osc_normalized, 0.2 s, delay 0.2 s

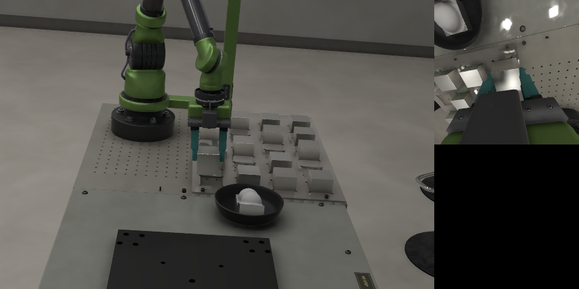R 305 167 70, 5 5 -100, -3 -100 -5, 50. Camera 1815 90 733, -92 6 -39, 3 100 8

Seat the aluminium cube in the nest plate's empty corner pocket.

[0.000, 0.000, 0.000, 0.000, 0.000, 0.000, 0.13]
